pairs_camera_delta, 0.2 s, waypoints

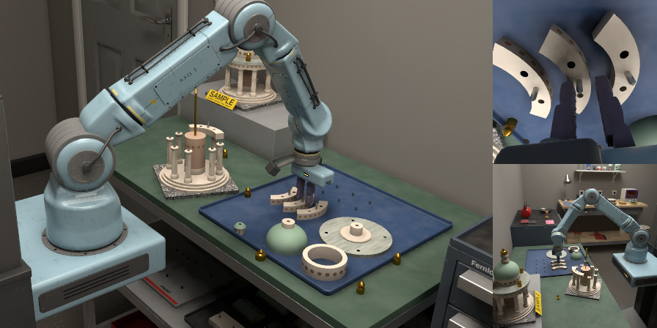R 135 74 1515, -6 91 41, 65 35 -67, 19. Camera 729, 5 -91 -42

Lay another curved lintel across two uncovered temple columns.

position x=+1 y=+6 z=+2 rotation rx=+0.0 ry=+0.0 rz=-0.1 grip=-6
